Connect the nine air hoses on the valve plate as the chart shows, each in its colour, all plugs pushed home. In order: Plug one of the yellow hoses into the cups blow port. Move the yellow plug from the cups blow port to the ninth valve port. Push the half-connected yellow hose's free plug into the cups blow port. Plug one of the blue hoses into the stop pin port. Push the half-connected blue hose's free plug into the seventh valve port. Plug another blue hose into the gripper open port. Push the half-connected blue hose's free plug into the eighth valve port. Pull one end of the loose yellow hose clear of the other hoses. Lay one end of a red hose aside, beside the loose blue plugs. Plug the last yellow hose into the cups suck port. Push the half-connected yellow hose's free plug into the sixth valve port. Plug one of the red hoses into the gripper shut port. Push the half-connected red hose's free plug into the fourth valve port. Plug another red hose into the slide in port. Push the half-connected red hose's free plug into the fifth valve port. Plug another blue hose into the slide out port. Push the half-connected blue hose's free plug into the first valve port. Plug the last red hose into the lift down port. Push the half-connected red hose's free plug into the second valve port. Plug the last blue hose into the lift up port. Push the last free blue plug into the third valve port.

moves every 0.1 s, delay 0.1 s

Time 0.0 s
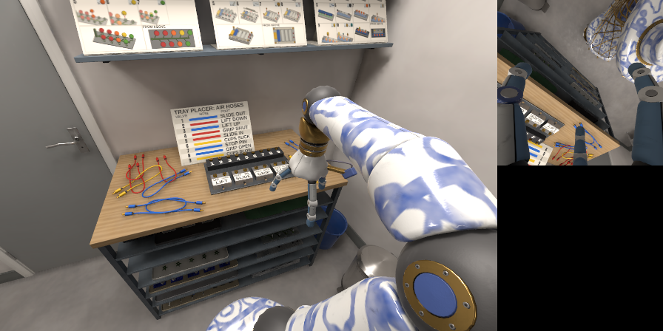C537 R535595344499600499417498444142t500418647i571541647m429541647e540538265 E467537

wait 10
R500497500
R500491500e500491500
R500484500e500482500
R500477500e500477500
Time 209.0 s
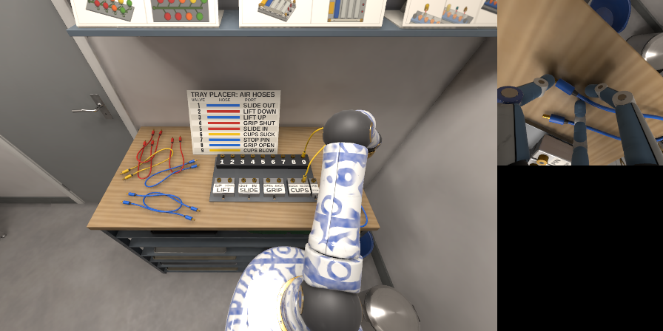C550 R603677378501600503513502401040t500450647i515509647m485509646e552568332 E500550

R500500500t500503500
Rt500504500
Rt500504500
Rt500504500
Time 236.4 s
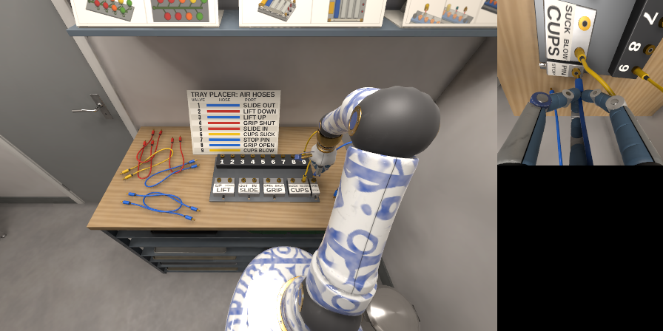C550 R567652376513598515532481593004t500492645i504508646m487501648e546540304 E500550

R502506498
Rt500496504i504493501m509504497
R500499500m511503496
Rt500495504i504493500m512502496
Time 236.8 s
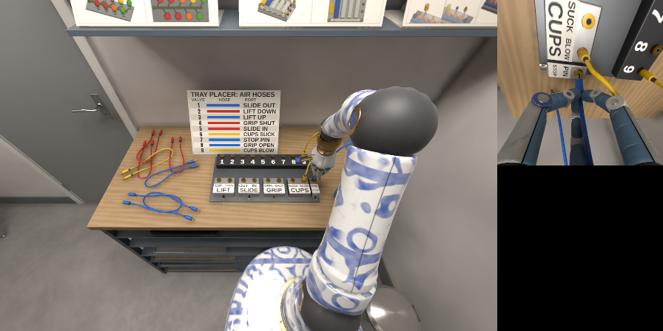C550 R568654375513598515532481593005t500491646i506508647m488502648e546541305 E500550

R500500501t500496502i501492498m513501495
R501502501t500499499i500492497m506501497
R502504501t500502497i496493496m501501499
R502504501
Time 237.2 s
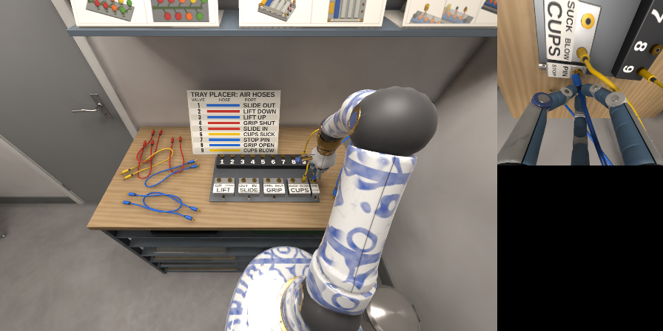C550 R568654376513598515532481593006t500485649i513502648m496504646e547541305 E500550

R502504501
R502504500
R502504500
R500503500
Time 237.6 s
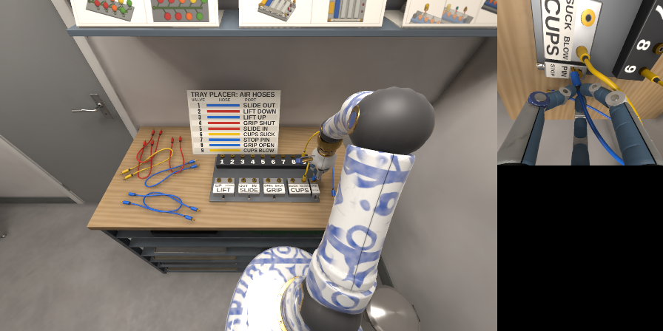C550 R569656376513598515532481593007t500485648i512501647m494505646e547542306 E500550

R498503500
R496503500
R496503501
R497502501
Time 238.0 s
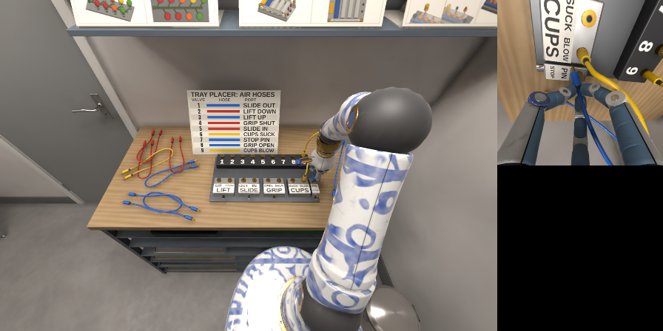C550 R568657376513598515532481593007t500485648i512501647m494505646e547543307 E500550

hold
hold
hold
hold
